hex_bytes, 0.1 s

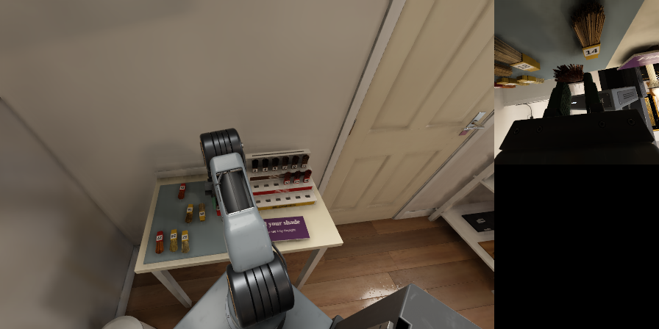R -119 714 490, 10 75 -65, 99 -3 12, 23. Base. Head -48 44. Camera 783, 0 70 72, 100 0 0

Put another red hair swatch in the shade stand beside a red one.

7EA94C7D57D792A860DA8800800800800800
